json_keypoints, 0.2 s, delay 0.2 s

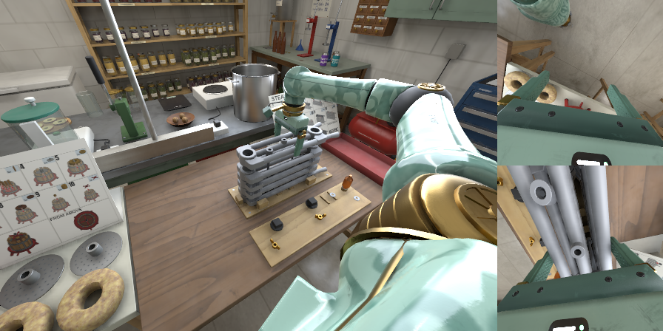R 435 -565 192, 1 2 -100, 96 -28 0, 101. L 299 397 289, -1 0 -100, -1 100 0, 110. Base. Head -46 40. Camera 139 -63 579, 53 -55 -65, -72 -69 0
{"right": {"points": [434.4, -567.7, 312.4, 377.2, -548.2, 192.5, 493.1, -581.5, 192.4]}, "left": {"points": [300.1, 397.8, 409.5, 298.8, 462.3, 289.2, 299.8, 332.3, 289.8]}, "base": [0.0, 0.0, 0.000], "head": [-0.804, 0.704]}

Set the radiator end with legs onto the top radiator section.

{"right": {"points": [434.0, -566.4, 302.3, 384.5, -549.2, 182.2, 485.3, -578.2, 182.4]}, "left": {"points": [298.8, 399.6, 409.3, 297.7, 463.8, 288.9, 298.7, 333.8, 289.7]}}
